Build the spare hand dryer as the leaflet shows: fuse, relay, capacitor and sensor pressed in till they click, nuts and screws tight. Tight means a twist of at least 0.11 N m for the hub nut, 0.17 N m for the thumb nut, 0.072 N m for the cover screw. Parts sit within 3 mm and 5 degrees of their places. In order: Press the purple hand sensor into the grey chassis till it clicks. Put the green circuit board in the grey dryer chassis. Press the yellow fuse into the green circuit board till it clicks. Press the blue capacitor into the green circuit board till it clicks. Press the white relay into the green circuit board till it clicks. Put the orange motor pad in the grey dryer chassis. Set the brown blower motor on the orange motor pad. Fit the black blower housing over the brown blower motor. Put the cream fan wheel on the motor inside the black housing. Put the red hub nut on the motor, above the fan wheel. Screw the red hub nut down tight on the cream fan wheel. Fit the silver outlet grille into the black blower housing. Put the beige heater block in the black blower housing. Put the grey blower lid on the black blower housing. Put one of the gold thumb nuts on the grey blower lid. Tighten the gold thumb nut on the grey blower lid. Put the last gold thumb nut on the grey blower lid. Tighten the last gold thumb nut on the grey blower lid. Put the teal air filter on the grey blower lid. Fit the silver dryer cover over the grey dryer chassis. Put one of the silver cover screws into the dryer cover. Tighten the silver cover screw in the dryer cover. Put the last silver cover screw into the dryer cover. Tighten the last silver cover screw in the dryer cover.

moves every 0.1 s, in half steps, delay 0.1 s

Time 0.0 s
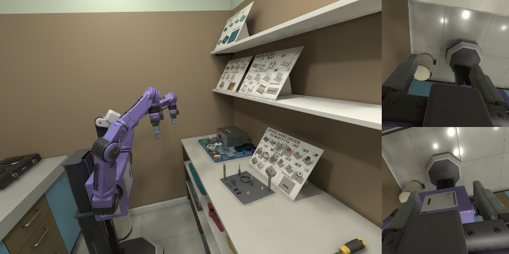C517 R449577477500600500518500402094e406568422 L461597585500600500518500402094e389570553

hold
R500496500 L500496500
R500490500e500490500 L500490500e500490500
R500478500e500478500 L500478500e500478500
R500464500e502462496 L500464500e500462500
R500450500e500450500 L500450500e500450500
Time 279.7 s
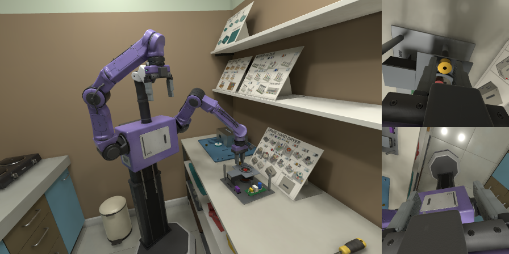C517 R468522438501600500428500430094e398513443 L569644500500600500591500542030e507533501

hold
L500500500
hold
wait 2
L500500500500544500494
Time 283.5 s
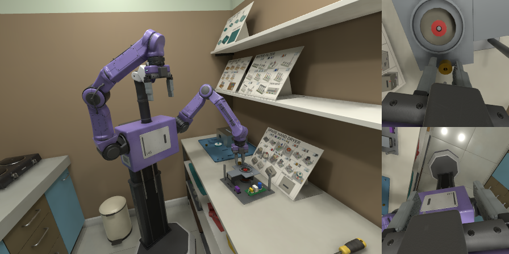C517 R468522438500600500428500430094e398513443 L569645501500600500402500481030e526530540

L500498500500354500500
L500500500500352500500
L500500500500352500500
L500500500500352500500
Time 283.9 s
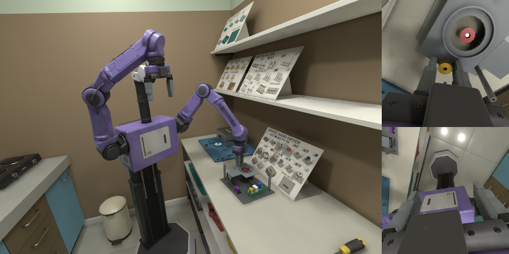C517 R468522438501600500428500430094e398513443 L569644501500600500444500417030e521527529

L500500500500354500500
L500500500500354500500
L500500500500354500500
L500500500500352500500
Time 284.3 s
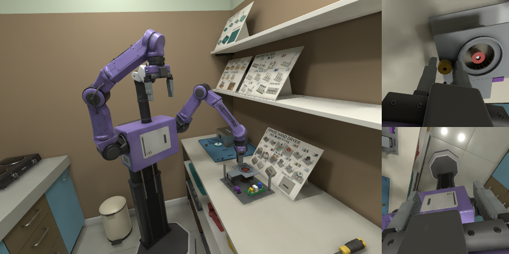C517 R468522438501600500428500430094e398513443 L569645501500600500519500402030e516527519

L502498499500352500500
L500500500500352500500
L500500500500352500500
L500500500500352500500
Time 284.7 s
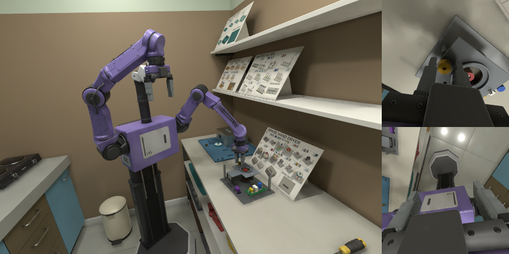C517 R468522438501600500428500430094e398513443 L569644501500600500583500444030e511529510

L499500498500352500500
L500500500500354500500
L500500500500360500500
L500500500500396500500
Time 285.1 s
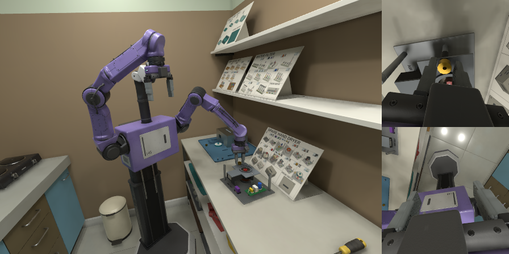C517 R468522438501600500428500430094e398513443 L569645501500600500598500519030e508532503

hold
hold
hold
hold
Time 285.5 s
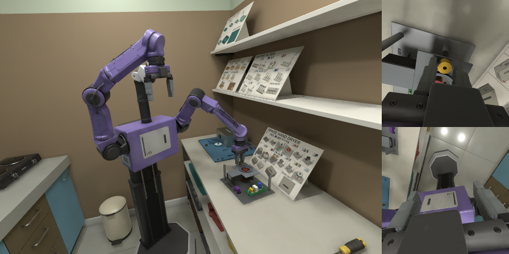C517 R468522438501600500428500430094e398513443 L569644501500600500590500544030e507533501

hold
L500500500500544500494
L500500500500586500500
L500500500500624500494
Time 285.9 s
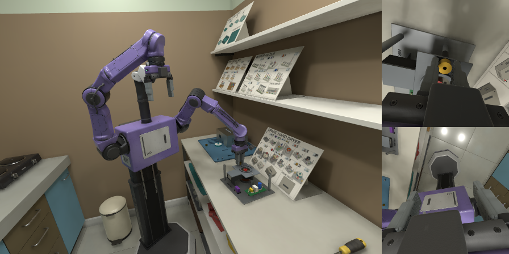C517 R468522438501600500428500430094e398513443 L569645501500600500598500521023e507533502

L500500500500640500500
L501500502500646500500
L503500500500648500500
L503500500498648501494
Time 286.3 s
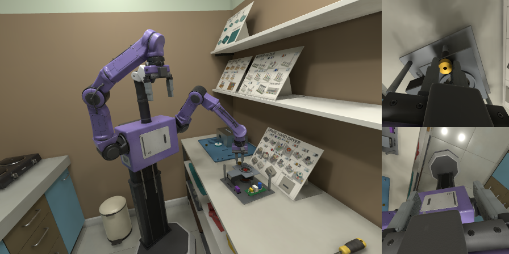C517 R468522438501600500428500430094e398513443 L569645501500600501590500456023e511530509

L503500500498648501500
L503500500498648501500
L503500500498648501500
L503500500500648500500
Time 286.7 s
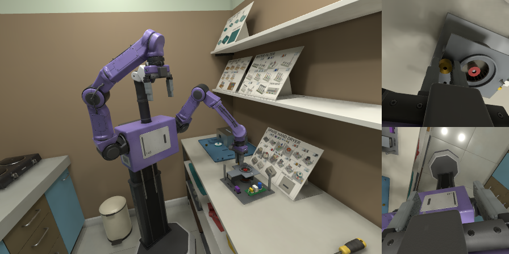C517 R468522438501600500428500430094e398513443 L569645501500600501532501405023e515528518

L504500499500648500500
L504500499500648500500
L503500498498648501500
L503500498498648501500
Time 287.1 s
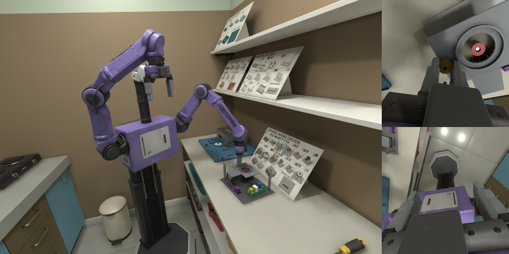C517 R468522438501600500428500430094e398513443 L569645501500600501447501415023e520527527

L503500498498648501500
L503500498497648500500
L503500498497648500500
L503500498498648501500
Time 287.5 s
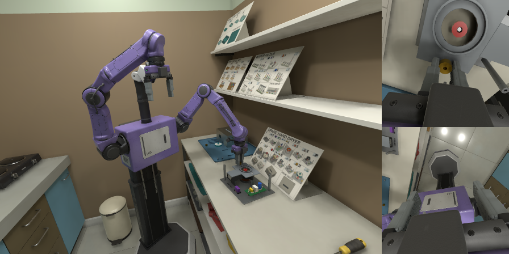C517 R468522438501600500428500430094e398513443 L569645501500600501405500468023e525529538

L502500496498648501500
L502500496498648501500
L500500497498648501500e535542579
L500500497498648501500
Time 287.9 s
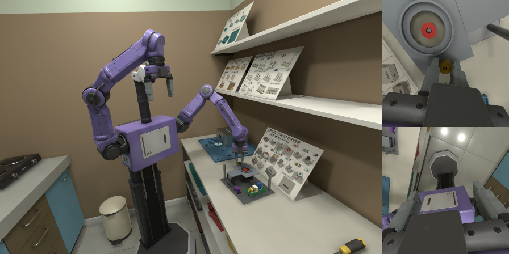C517 R468522438501600500428500430094e398513443 L569645501500600501411500545023e530533549

L500500497498634501515
L500498497500560500508
L500498497500476500500
L500500500500404500500e481472460
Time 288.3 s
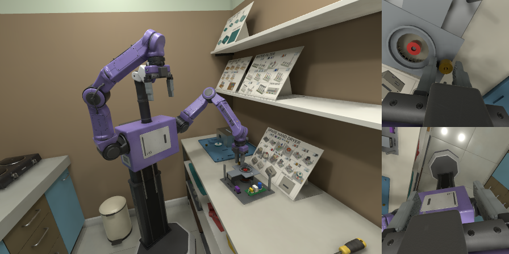C517 R468522438500600500428500430094e398513443 L569645501500600501435500576031e532538555

L498500501500370500500
L500500500500356500500
L500498500500354500500
L500500500500352500500
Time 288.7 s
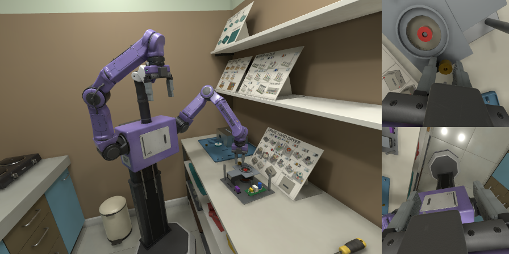C517 R468522438501600500428500430094e398513443 L569645501500600500402500521031e528532546

L500498500500352500500
L500500500500352500500
L500498500500352500500
L500500500500352500500e470488435
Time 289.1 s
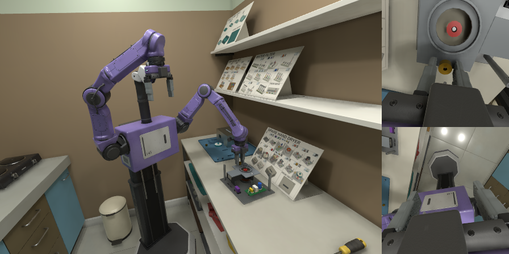C517 R468522438501600500428500430094e398513443 L569645501500600500416500445031e523528534

L500500500502352499500
L500500500500354500500
L500500500500354500500
L500498500500354500500
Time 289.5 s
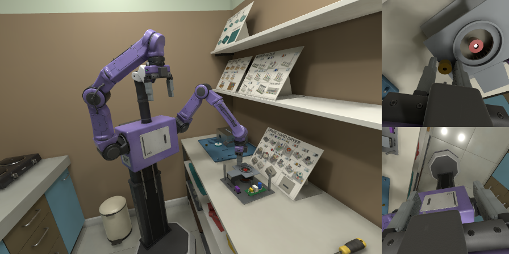C517 R468522438500600500428500430094e398513443 L569645501500600500489500401031e518527524

L500500500500352500500
L500500500500352500500
L502500499500352500500
L500500500500354500500
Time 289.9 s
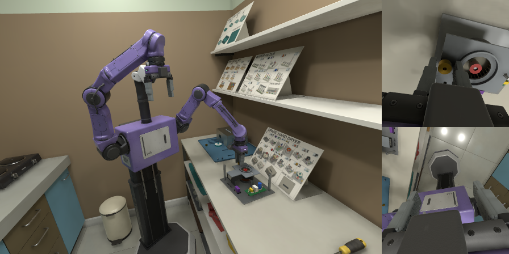C517 R468522438500600500428500430094e398513443 L569645501500600500555500417031e514528515

L500498500500354500500
L500500500502352499500
L500500500500352500500
L500500500500352500500
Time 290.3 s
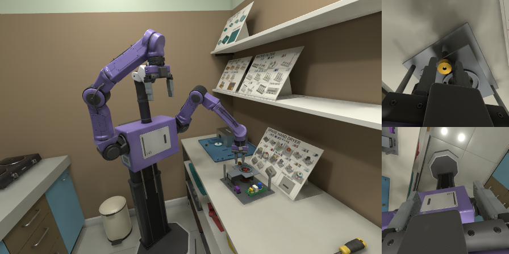C517 R468522438501600500428500430094e398513443 L569645501500600500598500480031e509531506

L500500500500360500500
L500500500500396500500
L500500500500446500494
L500500500500518500500
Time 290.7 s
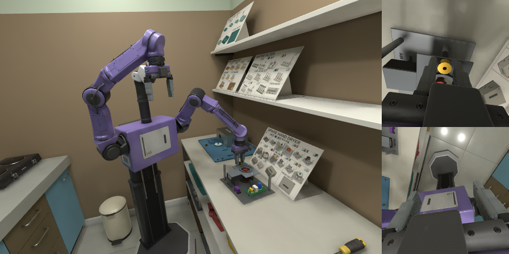C517 R468522438501600500428500430094e398513443 L569645501500600500591500541024e507533501

L500500500500578500494
L500500500500620500500
L502500499500638500494
L502500499500646500500
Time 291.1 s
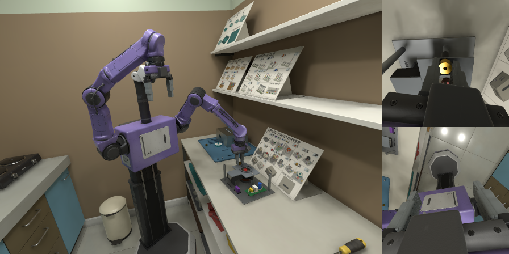C517 R468522438501600500428500430094e398513443 L569645501500600500600500493021e509531505

L502500499500646500494
L502500499498648501500
L502500499498648501500
L502500499498648501500
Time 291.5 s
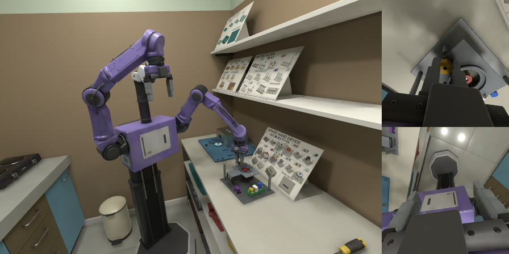C517 R468522438501600500428500430094e398513443 L569645501500600501558500419021e513529513

L502500499498648501500
L502500499498646501500
L502500499498646501500
L502500499498648501500
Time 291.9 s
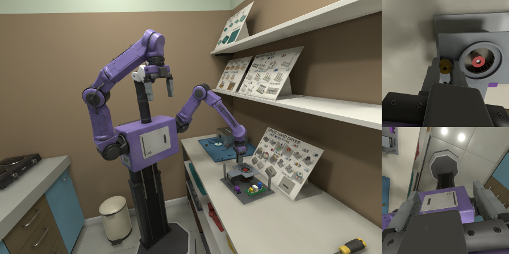C517 R468522438501600500428500430094e398513443 L569645501500600500494500400021e517527523

L502500499500648500500
L502500499500648500500
L502500499500648500500
L502500499498648501500
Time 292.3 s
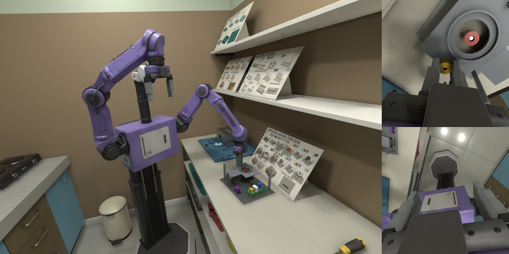C517 R468522438501600500428500430094e398513443 L569645501500600501419501442021e522528533

L502500499498648501500
L502498499498646501500
L502498499498640501500
L500498497500604500500
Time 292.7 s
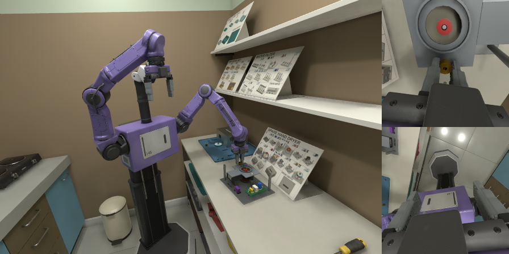C517 R468522438501600500428500430094e398513443 L569645501500600500401500514021e527531543

hold
hold
hold
hold
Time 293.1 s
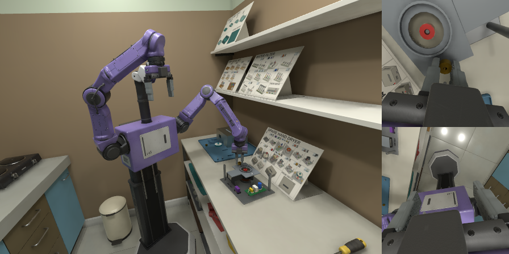C517 R468522438501600500428500430094e398513443 L569645501500600500405500532021e529533547

hold
L500498497500542500500
L500498497500578500500
L502498499500580500500
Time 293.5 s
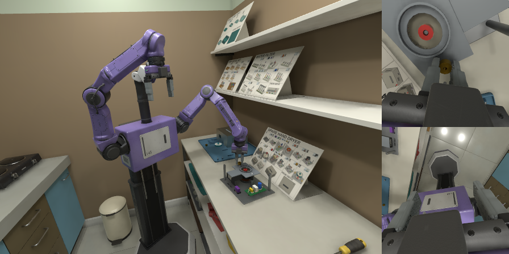C517 R468522438501600500428500430094e398513443 L569645501500600501415500552021e530534549

L502498499498554501500
hold
hold
hold
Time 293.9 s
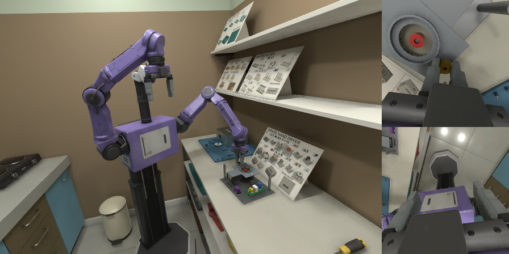C517 R468522438501600500428500430094e398513443 L569645501500600500424500565021e531536552

hold
L500498497500524500500
L500498497500542500500
L500498497500544500500
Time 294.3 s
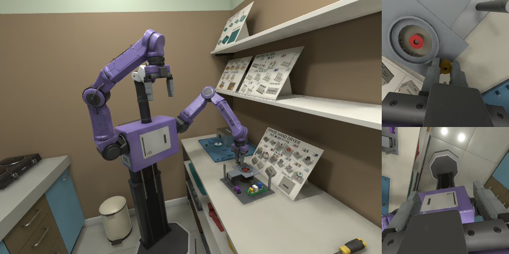C517 R468522438501600500428500430094e398513443 L569645501500600500430500572021e532536553

hold
hold
hold
hold
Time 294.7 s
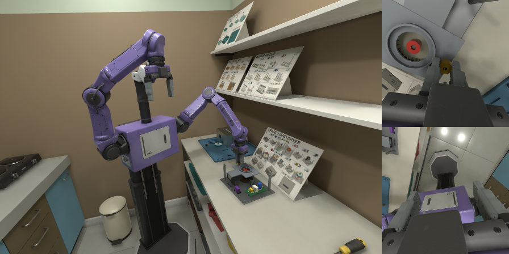C517 R468522438501600500428500430094e398513443 L569645501500600500439500580021e532538555

hold
L502498499500460500514
L502498499500418500509e485476466
L500500500500380500500
L497500500500364500500
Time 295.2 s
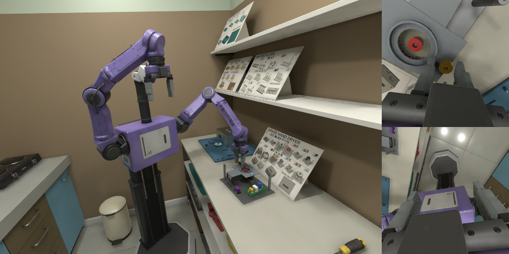C517 R468522438500600500428500430094e398513443 L569645501500600500423500564030e531535551

L497500500500360500500
L498500501500360500500
L501500502500360500500
L501500502500360500500
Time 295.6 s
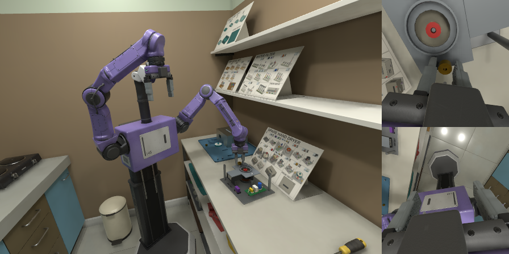C517 R468522438501600500428500430094e398513443 L569645501500600500400500496030e526530540

L500498500500360500500
L500498500500360500500
L500498500500360500500
L500500500500358500500
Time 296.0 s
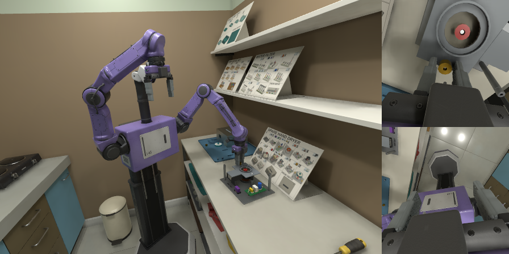C517 R468522438500600500428500430094e398513443 L569645501500600500430500429030e521527530

L500500500500358500500
L502500499500360500500
L502500499500360500500
L500500500500366500500
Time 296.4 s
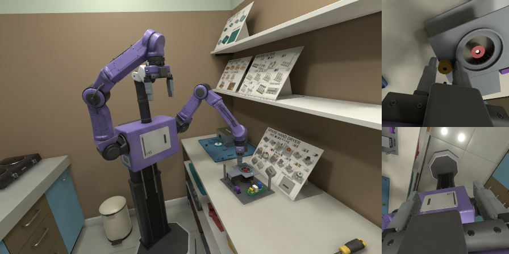C517 R468522438500600500428500430094e398513443 L569645501500600500498500400030e516527520

L500500500500402500500
L500500500500450500494
L500500500500520500500
L500500500500580500494
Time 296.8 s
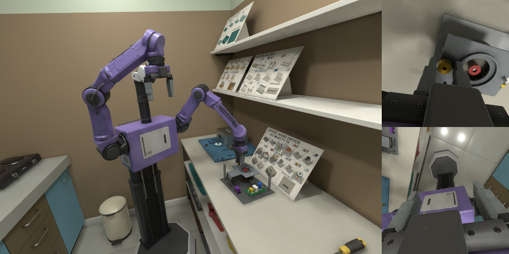C517 R468522438501600500428500430094e398513443 L569645501500600500546500411024e514528515

L500500500500622500500
L502500499500642500494e532494568
L502500499500650500500
L500498497500650500500
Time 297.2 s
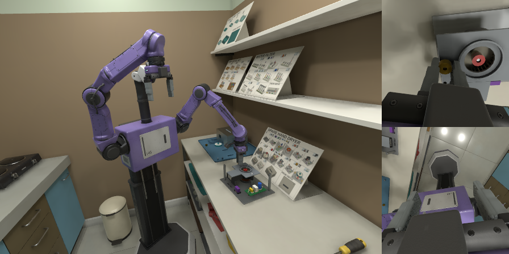C517 R468522438501600500428500430094e398513443 L569645501500600501488501401022e518527524

L499498498498650501500
L499498498498652501500
L500500500498652501500
L500500500500650500500
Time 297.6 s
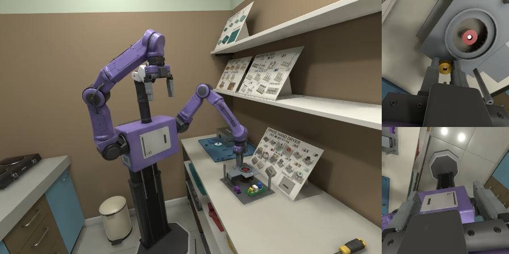C517 R468522438501600500428500430094e398513443 L569645501500600500420500440022e523528535

L500500500500650500500
L502500499500644500500
L502500499500606500500
L501500502500562500500
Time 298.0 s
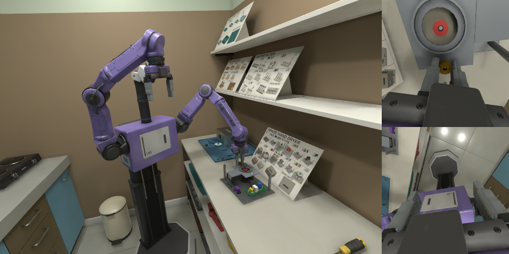C517 R468522438501600500428500430094e398513443 L569645501500600501401500514022e528532545

hold
L503500500500510500494
hold
hold
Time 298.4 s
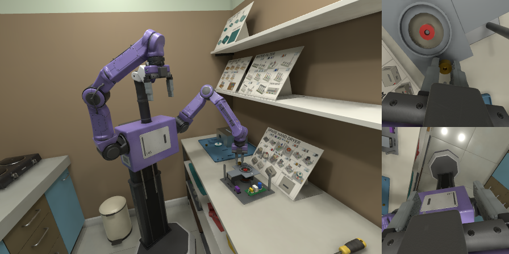C517 R468522438501600500428500430094e398513443 L569645501500600501405500532022e529532546

hold
hold
L502500499500542500500
L502500499500578500500
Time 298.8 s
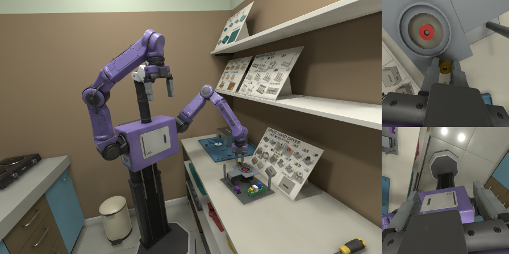C517 R468522438501600500428500430094e398513443 L569645501500600501408500540023e529533547

L502500499498580501500
L503500500497554500500
hold
hold
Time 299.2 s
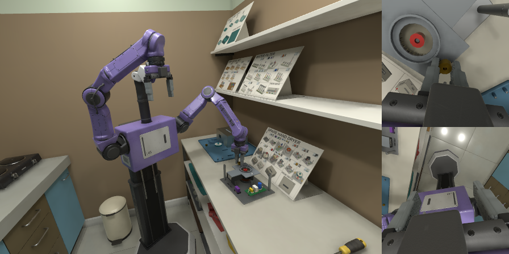C517 R468522438501600500428500430094e398513443 L569645501500600500424500565022e531535552

hold
hold
L502500499500522500500e507510513
L502500499500542500500
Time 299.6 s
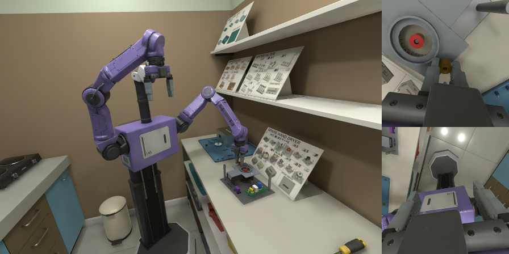C517 R468522438501600500428500430094e398513443 L569645501500600500426500567022e531536553

L502500499500542500500
hold
L502500499500510500504
hold
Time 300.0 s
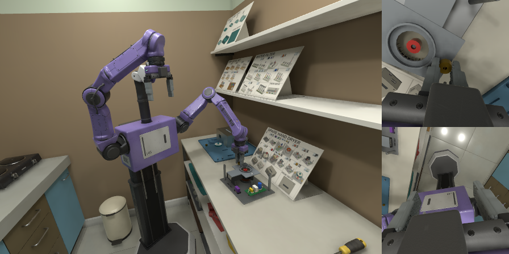C517 R468522438501600500428500430094e398513443 L569645501500600500439500579021e532538555

hold
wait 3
L500500497500500500514
hold
hold
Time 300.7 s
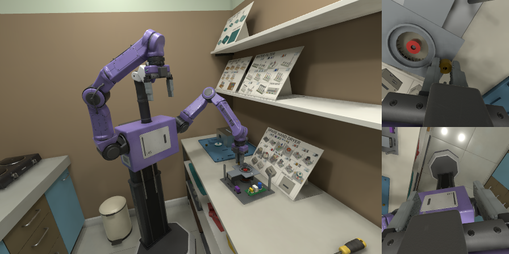C517 R468522438501600500428500430094e398513443 L569645501500600500440500580035e532538555

hold
hold
hold
hold
L500500500500456500495
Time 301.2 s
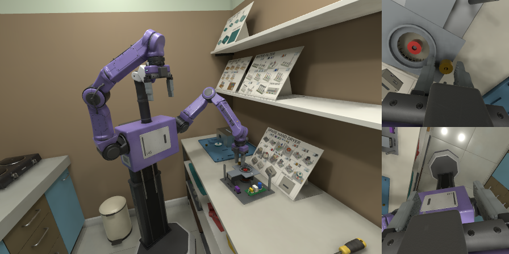C517 R468522438501600500428500430094e398513443 L569645501500600500440500580035e532538555

L500500500500412500500
L500500500500372500500
L500498500502356499500e469462433
L500498500502352499500
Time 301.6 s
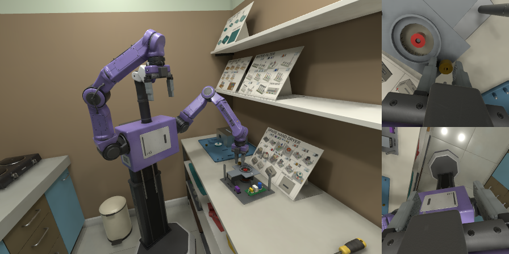C517 R468522438500600500428500430094e398513443 L569645501500600500412500547030e529533548

L500498500500350500500
L500500500500350500500
L500500500500358500500
L500500500500394500500
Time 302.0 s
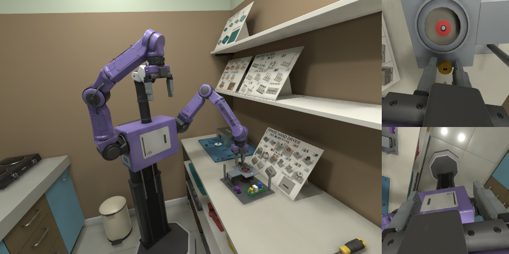C517 R468522438501600500428500430094e398513443 L569645501500600500405500469030e524529537

hold
hold
L500500500500492500500
hold
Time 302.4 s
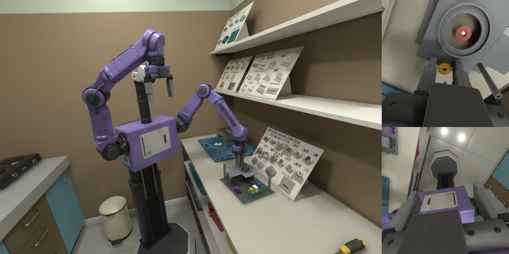C517 R468522438501600500428500430094e398513443 L569645501500600500422500438030e522528533

L500500500500500500494
hold
L500498500500500500494
hold
